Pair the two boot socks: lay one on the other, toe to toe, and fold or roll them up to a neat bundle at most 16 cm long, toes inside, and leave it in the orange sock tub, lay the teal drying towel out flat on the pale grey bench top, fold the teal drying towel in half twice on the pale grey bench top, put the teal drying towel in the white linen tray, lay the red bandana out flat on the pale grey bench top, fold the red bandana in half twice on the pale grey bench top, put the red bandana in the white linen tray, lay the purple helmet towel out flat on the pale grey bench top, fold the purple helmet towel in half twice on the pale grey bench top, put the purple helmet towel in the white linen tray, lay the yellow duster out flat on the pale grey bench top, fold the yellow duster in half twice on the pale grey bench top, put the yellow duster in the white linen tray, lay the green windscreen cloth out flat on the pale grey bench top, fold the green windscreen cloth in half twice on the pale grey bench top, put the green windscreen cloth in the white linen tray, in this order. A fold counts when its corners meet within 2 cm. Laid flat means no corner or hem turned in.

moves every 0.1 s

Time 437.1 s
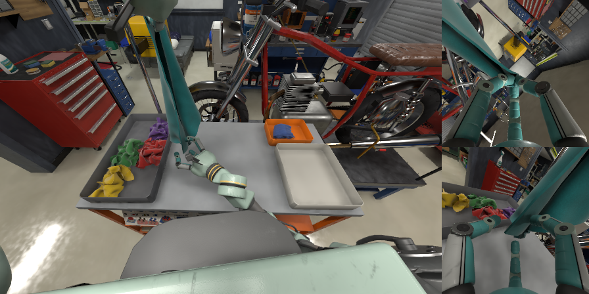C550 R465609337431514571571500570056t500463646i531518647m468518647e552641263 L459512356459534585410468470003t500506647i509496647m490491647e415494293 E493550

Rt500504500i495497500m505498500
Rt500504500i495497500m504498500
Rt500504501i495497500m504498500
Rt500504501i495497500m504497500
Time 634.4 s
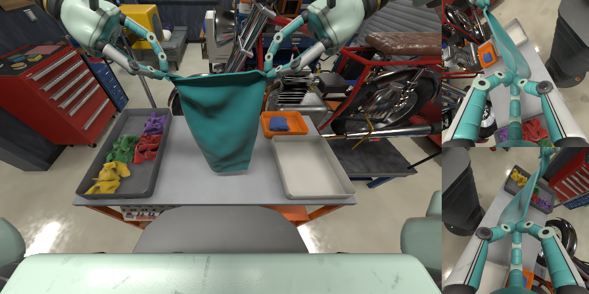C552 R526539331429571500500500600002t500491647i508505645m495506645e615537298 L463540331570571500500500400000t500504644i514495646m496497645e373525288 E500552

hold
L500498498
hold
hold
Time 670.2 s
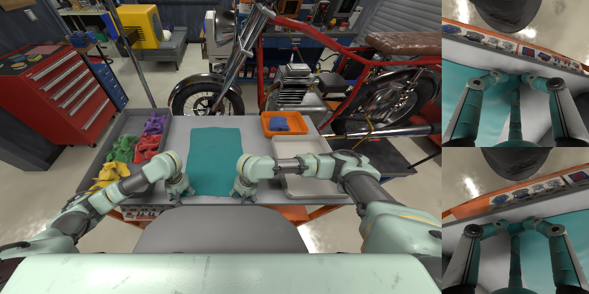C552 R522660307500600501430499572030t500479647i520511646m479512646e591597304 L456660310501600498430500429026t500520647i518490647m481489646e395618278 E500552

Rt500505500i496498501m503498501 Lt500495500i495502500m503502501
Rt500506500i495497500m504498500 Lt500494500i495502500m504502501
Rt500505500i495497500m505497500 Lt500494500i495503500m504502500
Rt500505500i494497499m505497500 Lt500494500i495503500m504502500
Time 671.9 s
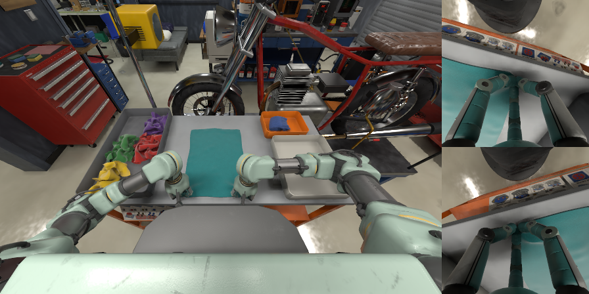C552 R522660307500600501431499572005t500494646i511508645m491508646e591597304 L456660310501600498430499429000t500505646i507500641m492492645e395618278 E500552

R501481500501509507500 L500482498501492493500
R501473500502512510500 L500473497502488490500
R500468500503514512500 L501469497503487488500
R500468499503514512500 L502468497503487488500
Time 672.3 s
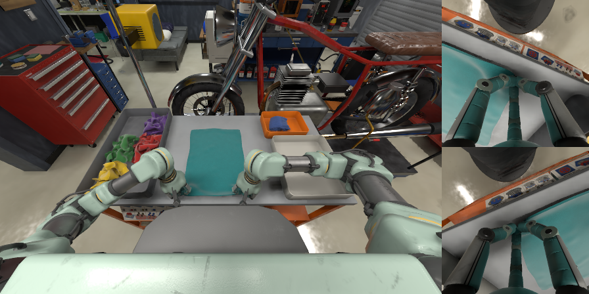C552 R521652307489599503441491580005t500494646i511507645m491508646e596595302 L456653309512599501439508421000t500505646i507500641m492492645e392616276 E500552

R500470499503514512500 L502469498503487488500e487493493
R501478499502510509500 L501477498502491492500
L501486499501495495500
hold
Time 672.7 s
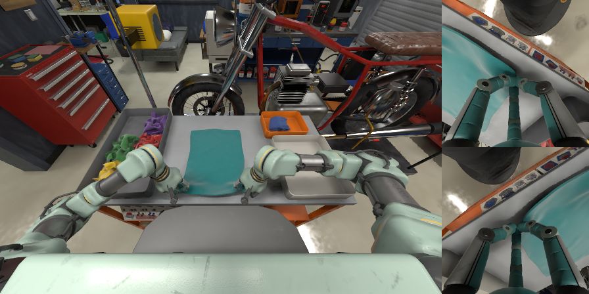C552 R521645308480598507451484586005t500494646i511507645m491508646e602592300 L457646309521598505448515416000t500505646i507500641m492492645e388614274 E500552

R500498499
hold
hold
R501495499498503502500 L499496499499496498500
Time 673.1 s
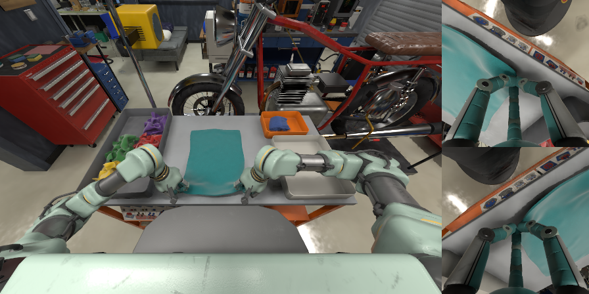C552 R521645308480598507451484586005t500494646i511507645m491508646e602592299 L457646309521598505449515416000t500505646i507500641m492492645e388614274 E500552

R502491499497507503500 L499492499497493497500
R503486499494512506500 L498486499495488494500
R504481499493515508500 L498480499493485492500
R504477500492517509500 L497476500492483491500
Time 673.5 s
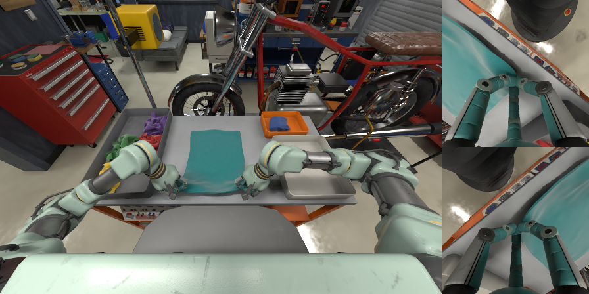C552 R522641308475597504464487592004t500494646i511507645m491508646e605590298 L456642309527596502461513409000t500505646i507500641m492492645e385611274 E500552

R504473500491518509500 L497473500492482490500e487486502
R503471500491518509500 L498471500491482490500e488486502
R504470500491519510500 L498470500491482490500e488485502
R503468500491519510500 L499468500491482490500e487483503
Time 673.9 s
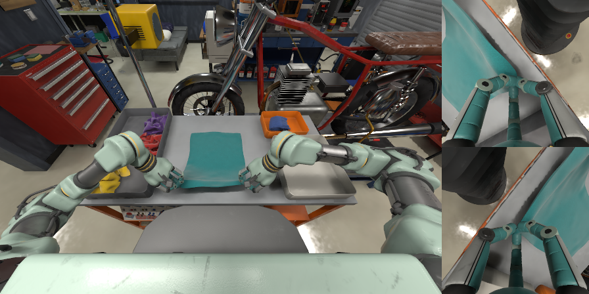C552 R523631308465594501485493599004t500494646i511506645m491508646e611585296 L456632309537593499482507402000t500505646i507500641m493492645e381606274 E500552

R504466501491518509500 L499466501492483491500e487481503
R503463502492513508500 L499463501492487492500e489478508
R501459504492508506500 L499459502493492494500e490474514
R500457507493504505500 L499458505493496495500m522517483e493472519
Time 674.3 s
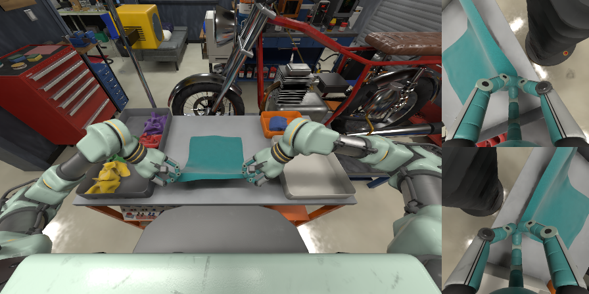C552 R523620309457590498499502600004t500494646i511506645m492508646e616578294 L455621310545589497496499400000t500505646i507500641m493491645e376599276 E500552

R500458511493502504500 L499460509492498496500e497472523
R500467520490500502500 L499469519490500498500
R500479529487499499500 L500481528487500500500
R499493536485499497500e478492523 L500493537486501502500
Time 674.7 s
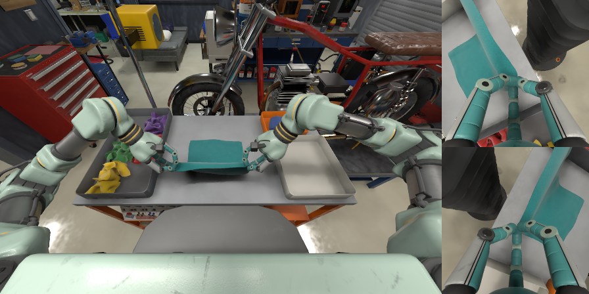C552 R523610314455589490500511599004t500494646i511506645m492508646e615570298 L455612315547588489497490401000t500505646i507500641m493491645e376591285 E500552

R500501539487499496500e475497523 L499501540486501504500
R500506534490499496500 L499504535490501504500
R501506526493500497500 L499505526493500503500
R501505514 L500503514
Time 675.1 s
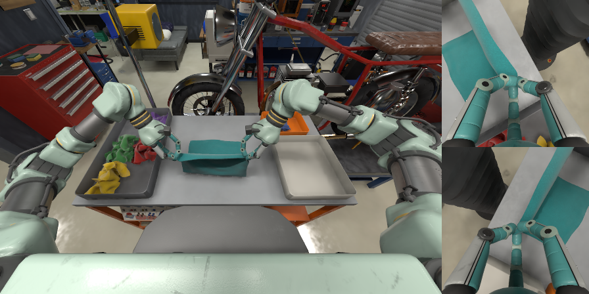C552 R523611325459588477499524597004t500494646i511506645m492508646e608569304 L455613326544587477497476403000t500505646i507501641m493491645e382587293 E500552

L500501505499500501500
hold
R500499499
hold
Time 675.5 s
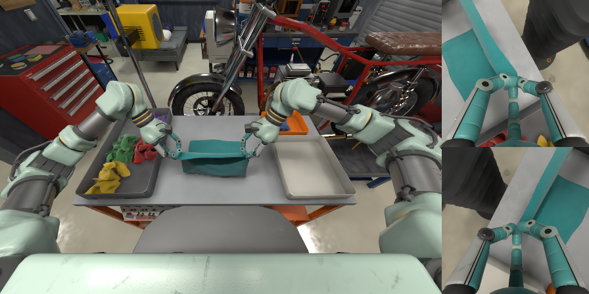C552 R523612327459588477500526597004t500494646i511506645m492508646e607570305 L455613328543587476497475403000t500505646i507501641m493491645e383586295 E500552

hold
hold
hold
hold
hold
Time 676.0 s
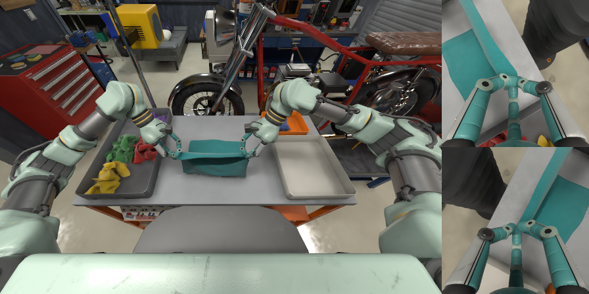C552 R523612327459588477500526597004t500494646i511506645m492508646e607570305 L455614328543587476497475403000t500505646i507501641m493491645e383586295 E500552

hold
R501498491499500500500 L501498491499500500500
R501498482498500500500 L502498483498500500500
R502497469497500500500 L502497471496500500500e493502492
R502496460496500500500 L503496462496500500500e491503489
